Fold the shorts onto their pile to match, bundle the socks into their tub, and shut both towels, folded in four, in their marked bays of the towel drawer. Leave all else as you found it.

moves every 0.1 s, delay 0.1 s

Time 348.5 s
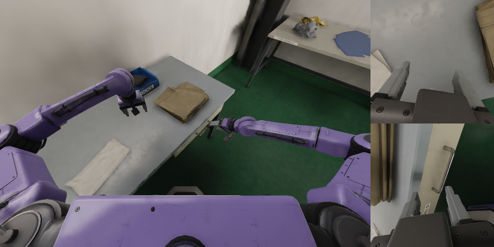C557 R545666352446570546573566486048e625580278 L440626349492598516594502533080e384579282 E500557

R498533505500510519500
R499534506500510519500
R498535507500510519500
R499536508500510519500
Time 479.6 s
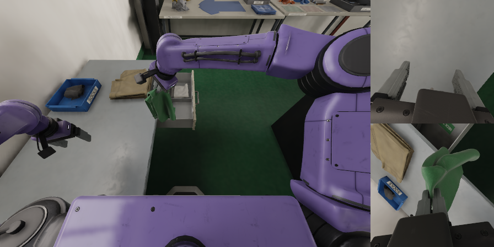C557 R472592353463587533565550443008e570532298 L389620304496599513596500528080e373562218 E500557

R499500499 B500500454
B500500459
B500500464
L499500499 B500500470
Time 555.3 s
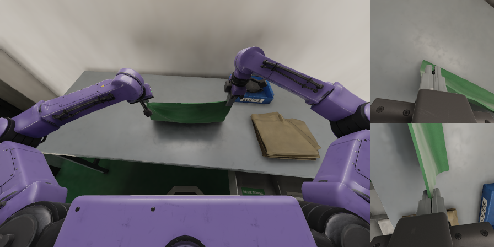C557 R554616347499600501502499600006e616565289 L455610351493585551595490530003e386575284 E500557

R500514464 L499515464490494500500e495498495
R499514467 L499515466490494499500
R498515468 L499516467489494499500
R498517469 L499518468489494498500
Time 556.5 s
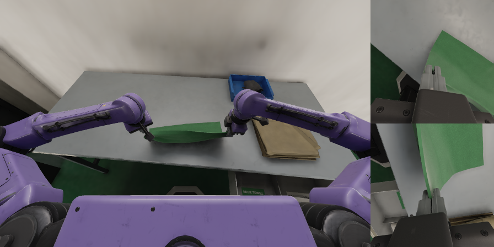C557 R554632316501600500502500600006e627571276 L454627321491598519587498549003e382575280 E500557

R500501499 L500501500
hold
hold
hold
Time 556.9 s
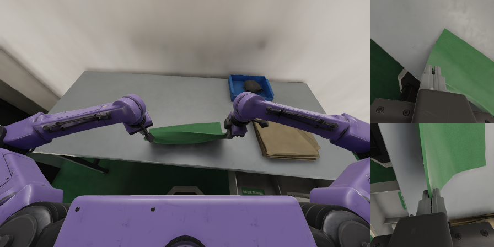C557 R554633316501600500502500600006e627571276 L454627320491598518587499549003e382575280 E500557

hold
R500501501 L500500501
R499505507497499500500 L499505505500498500500
R498510514494498500500 L498511510500496500500
R497513520491498500500 L497516514500494500500
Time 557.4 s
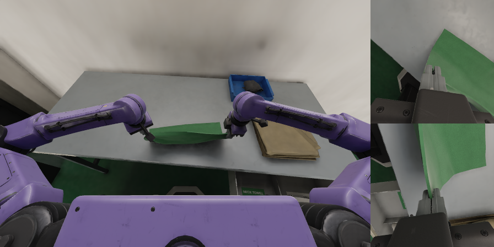C557 R553634318501600497501503600006e625571279 L453629322490598518586499551003e382575280 E500557

R497515522490498500500 L497518516499493499500e504511504
R498515522490498500500 L498517515499493499500
R499515521490497500500 L498516515500493499500
R499515520490497500500 L499516514500493500500
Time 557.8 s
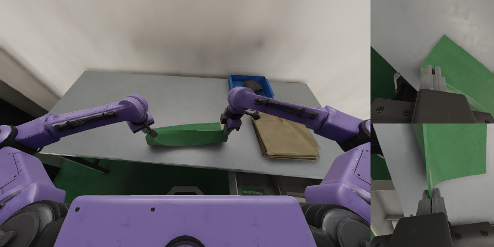C557 R553639324501599485498515599006e620573286 L453635327490598516582499557003e384579281 E500557

R499515520490497499500e479510522 L499517514500493500500
R498515521489497499500 L498518514499493499500
R497515521489497500500 L497518515500493499500
R497515522490497500500 L497518515500493499500
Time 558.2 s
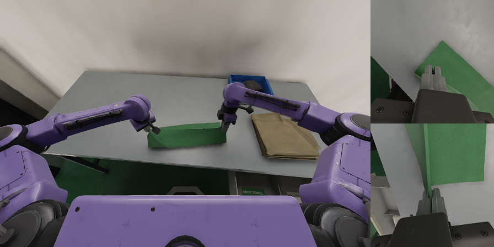C557 R552644331503596473494528596006e612576293 L452640331489598515577499563003e385581283 E500557

R497515522490497500500 L498517514500493500500
R498514521490497499500 L498516514500493500500
R498514521490497499500 L498516515499493500500
R498514521490497500500 L497517515499493499500
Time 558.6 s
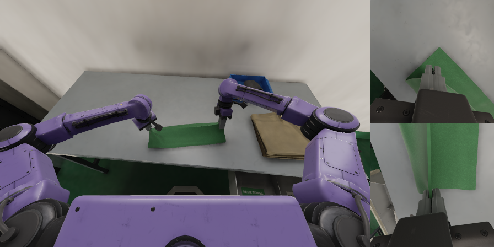C557 R551649338504592461491539592006e603578300 L451646336488598514572499569003e388583286 E500557

R499513520491497500500 L498516514499493499500e506511504
R499509514494498500500 L499511509e503507502
Le502505501
L500502501501499500500
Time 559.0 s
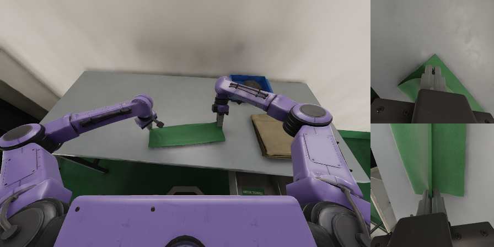C557 R551652343506588453489547588006e594581304 L451650340488599512568499573003e390585287 E500557

hold
hold
hold
hold
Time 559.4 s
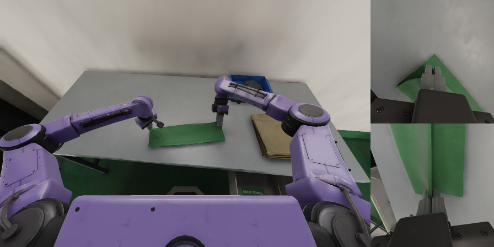C557 R551652344506588454489547588006e594581304 L451650340488598513568499573003e389585287 E500557

R500504502498500500500 L499504502500499500500
R500507503496500499500 L499508504
R500511505495500499500 L498512506500498500500
R500512506495500499500 L498514507
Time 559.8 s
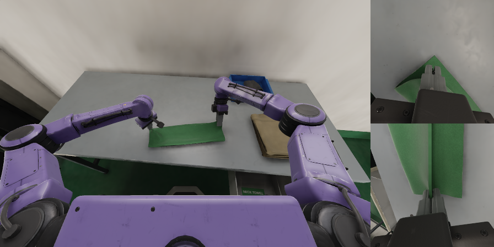C557 R551654345506587451489550586006e591582306 L450652341488598513567499574003e390586287 E500557

R500512505495500499500 L498515507500498500500
R500512505495500499500 L499515507
R500511505495500500500 L499514507500498500500
R500510505496500500500 L499513507
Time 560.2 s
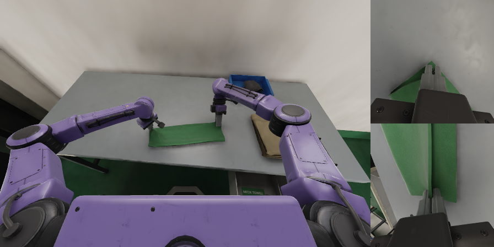C557 R551657347507584445490555583006e584585308 L450657344488598512566499575003e391588288 E500557

R500508503497500500500 L499509505
L499505503
hold
hold
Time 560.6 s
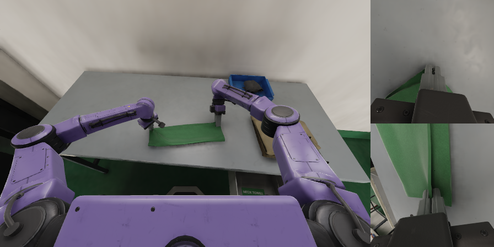C557 R551659347507582443490557581006e580587308 L450660345488598512565499576003e392589289 E500557

hold
R500499499500500500514 L500500500500500500514
R500498499500500500508
L500499500
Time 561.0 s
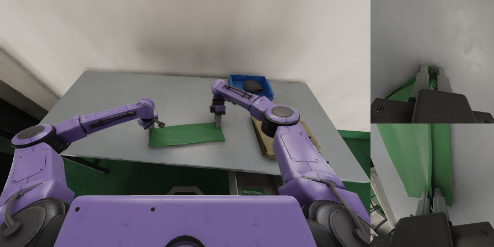C557 R551659347507582443490557581020e581587308 L450660345488598512565499576017e392589289 E500557

R500498499 L500498499500500500509
R500498498500500500506
R500496499500500500511 L500497500500500500506
R500493505502500500500 L499492501e499500499
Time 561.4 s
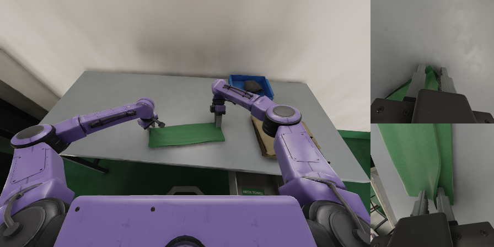C557 R551659347507582443490557581025e581586308 L450659345488598512565499576032e392588289 E500557

R499488511504500500504 L498486502500500500505
R498484513505500500500e501494500 L498482502
R498482511506501501505 L498480502500500500504
R500480507507503500500 L500479502
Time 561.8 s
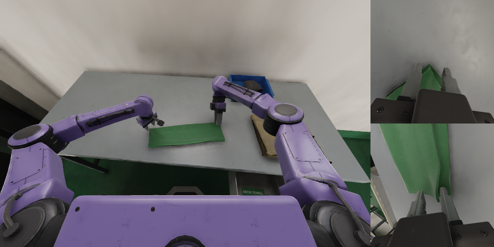C557 R550654350506585447490553584034e582584308 L449654345488599512565499576041e391587288 E500557

R503477504509507500506 L502478502500501500500
R508472500512512500500 L507477502500503499500
R514469494513517500505 L512476502499504499504e503492505
R520465490514519500500 L518475502499505499500e508494509
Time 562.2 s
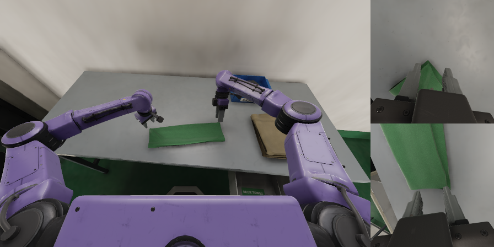C557 R552646351501591458500542591045e594578305 L451647346489599512567498574045e391584289 E500557

R525464485514520499506 L523475502499505499500
R529464482514520499500 L527478503499505499500
R532466480514521499506 L529481503499505498503
R533472480513521499500e548490454 L530486502499505498500
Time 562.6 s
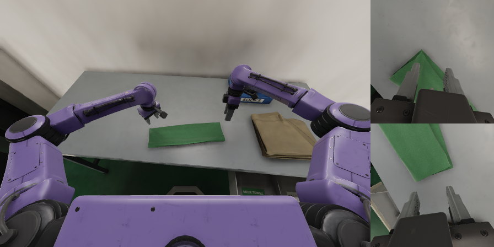C557 R561634346494597475522526594057e612570293 L459639347491599512571498570048e396581294 E500557

R534477480513521499503 L529491501500506498500e516499512
R536483480511521498500 L530495501500506499500e518504512
R538486479509521497504 L530498501500507499500e519504512
R540488477508521496500 L531499501499507498500e520504512
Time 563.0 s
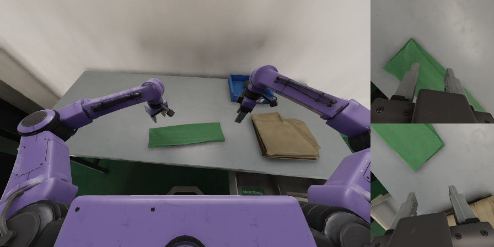C557 R572628340492599490544512589064e626569278 L469637348493599512576497565048e402581298 E500557

R541489476507521495503 L531500500499507498500
R544490474508521495500 L533501500499507498500
R547491473508521495503 L535501500499507499500
R550494471508521496500 L536500500499507499500e526502512
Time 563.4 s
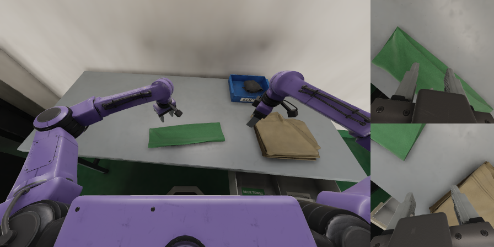C557 R586625332496600502565501576070e634569260 L479637348496599511581497559048e409582302 E500557

R549496472507520496500 L535499500500507498500e524503510
R536499479504514497500 L525499500e516504506
R519499488502508498500
R506500496 L503500500500501500500
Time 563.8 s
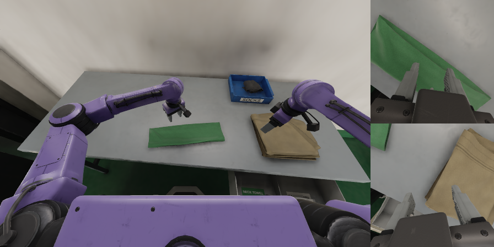C557 R598624325500600509577494563070e636572246 L488637348498599511584496554048e415582305 E500557

hold
hold
hold
B500500497
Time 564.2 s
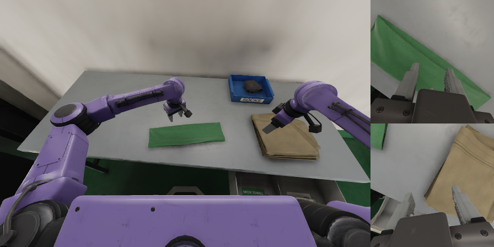C557 R599624325501600509578494562070e637572245 L488637348498599511584496554048e416582305 E500557

B500500486
L500500500 B500500470
R502500499 L502500500 B500500454
B500500442
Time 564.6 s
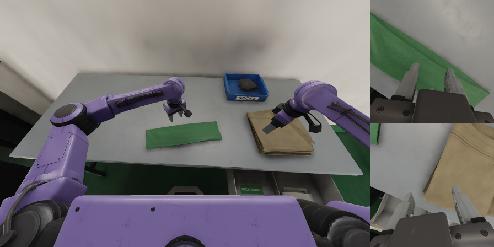C557 R599624324501600508578494563070e637572245 L489637348498599511584496554048e416582305 E500557

R503500498 B500500433
B500500427
L500500500 B500500426
B500500429
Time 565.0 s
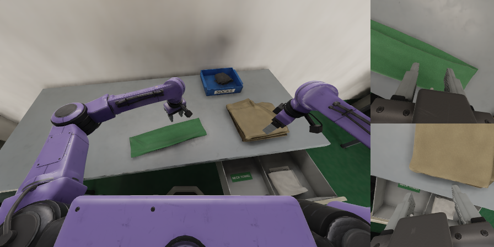C557 R599624324501600508578494563070e637572244 L489637348498599511584496554048e416582305 E500557

B500500435
B500500445
B500500458
B500500473
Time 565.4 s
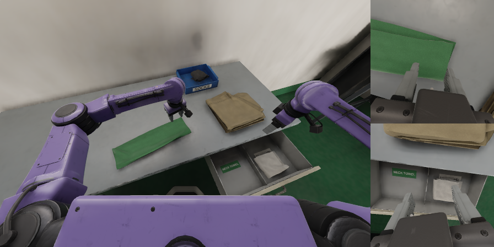C557 R599624324500600509578494563070e636572245 L489637348497599511584496554048e416582305 E500557

R498500501 L498500500 B500500488
R497500502 L497500500
hold
hold
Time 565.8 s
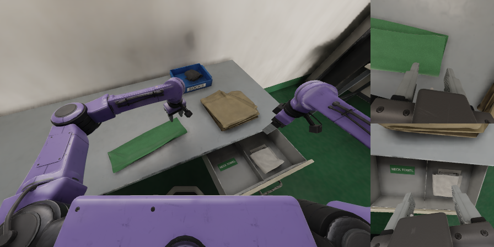C557 R599624325501600509578494563070e637572245 L489637348498599511584496554048e416582305 E500557

hold
R501500499
hold
hold
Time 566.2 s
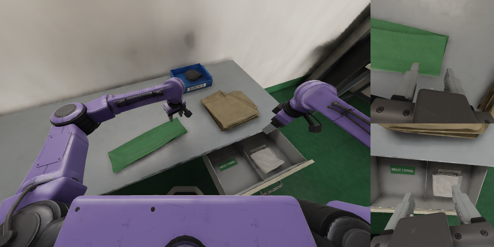C557 R599624325501600508578494563070e637572245 L488637348498599511584496554048e416582305 E500557

hold
L503511499496500501500
L507522498491500503500
L510531497487500504500e526512506
L511531498487500504500e530515506
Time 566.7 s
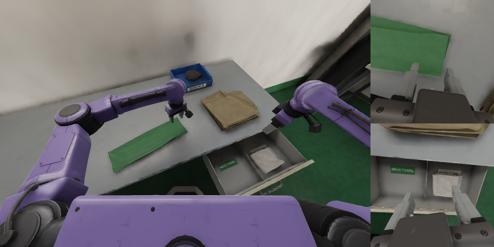C557 R599624325501600509578494563070e637572245 L490642348495600503584502554048e420584306 E500557

L508522499491500503500e521511503
L504512499
hold
hold
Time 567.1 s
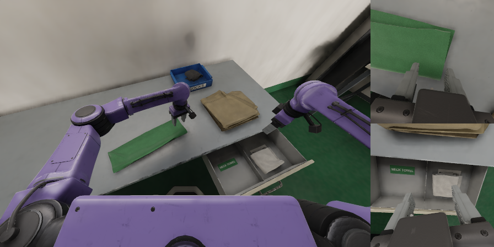C557 R599624325501600508578494563070e637572245 L492648348493600495584509553048e426587307 E500557

hold
hold
hold
L498509504500499500500
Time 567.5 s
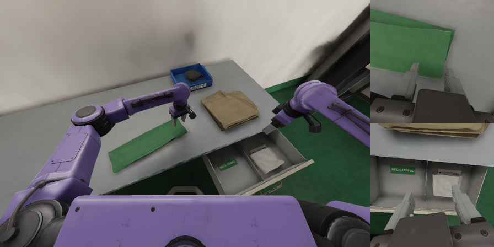C557 R599624325501600508578494563070e637572245 L492648348493600495584509553048e426587307 E500557

L497518507499498501504
L497525509
L498525509499498501500
L498522506500498501500e506513498
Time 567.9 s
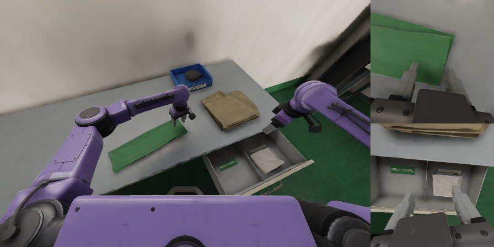C557 R599624325501600508578494563070e637572245 L491655350492599493583510555052e428589307 E500557

L498519504
L498516502
L499513501500499500503
L500511500
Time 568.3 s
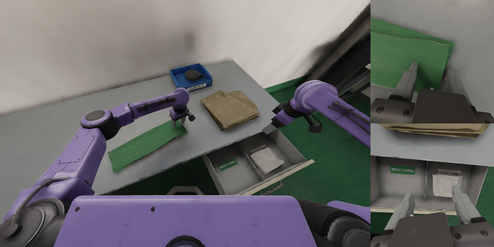C557 R599624325501600508578494563070e637572245 L491660351491599493582511556055e429592307 E500557

L500509500500500500495
hold
hold
hold
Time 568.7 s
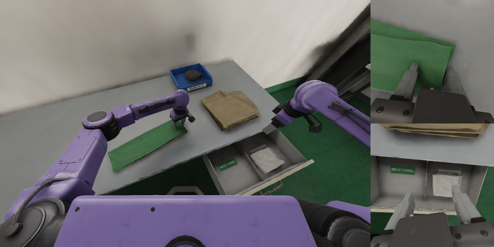C557 R599624325501600509578494563070e637572245 L491662351491599494582511556050e430593307 E500557

L500502500
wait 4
L500502500499500501490
L500503500499500502490
L501502500498500503490
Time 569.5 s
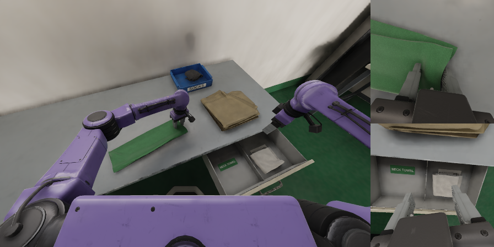C557 R599624325501600509578494563070e637572245 L491662351490599493582512556040e431593307 E500557

L501502500497500504490
L501502501495500506490
L501502502494500508490
L502502502494500509490
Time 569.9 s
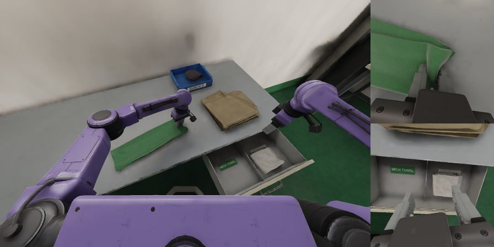C557 R599624325501600509578494563070e637572245 L491662352484598488581519555021e436592308 E500557

L502502502494500509490
L503503502494500508493
L503503502495500507493
L502504502497500504494
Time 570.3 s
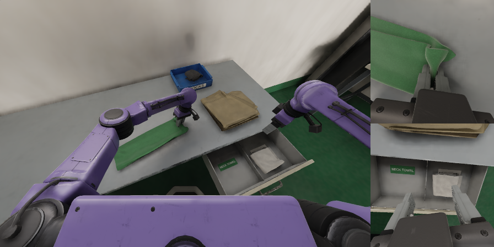C557 R599624325501600509578494563070e637572245 L492662353475595482579531554011e446591308 E500557

L501504501499500502494
L500504500500500500495
L500504500
hold
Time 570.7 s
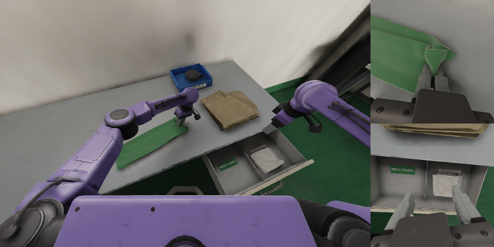C557 R599624325501600509578494563070e637572245 L492662353473594481578533553010e448591308 E500557

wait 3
L497494499501501498500e488499502
L494485497502501497500e476494503
L491476495503502496500e466491503
L489471494503502495500
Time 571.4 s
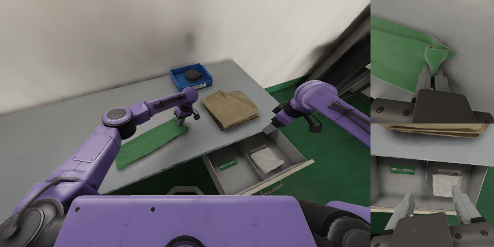C557 R599624324501600508578494563070e637572245 L491660352475595483579530553010e441590308 E500557

L487471492502502495500
L486472492502502495500
L486475491502501495500
L485475491503501495500e466490496
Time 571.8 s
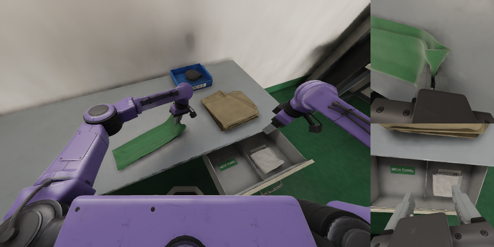C557 R599624325501600508578494563070e637572245 L487650349480597487582524552010e430585308 E500557

L483476490503500495500e465490494
L482476489503500495500e465492492
L481476489503500495500e466491491
L481477488502500495500e468492490
